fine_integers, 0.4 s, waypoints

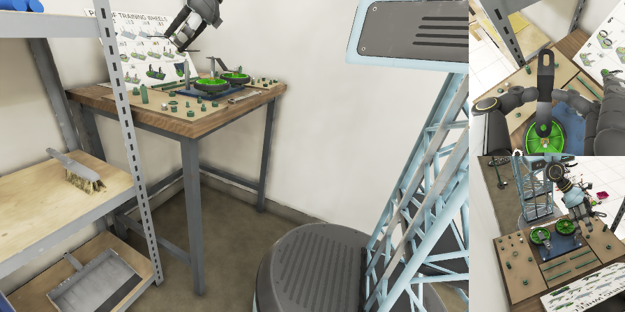R 682 -11 972, 50 46 -74, 69 -73 1, 22, tips 0 -27 158, 30 110 169, 0 18 160, -30 104 172. Base. Camera 149 585 1012, 40 -78 -49, -88 -48 3
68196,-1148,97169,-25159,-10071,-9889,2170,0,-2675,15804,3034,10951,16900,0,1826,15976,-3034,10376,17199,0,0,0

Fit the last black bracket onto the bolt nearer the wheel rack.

67304,-4095,97407,-27175,-6368,-10650,678,0,-2354,15693,3034,10924,16917,0,1360,15761,-3034,10345,17216,-3,-1,-4
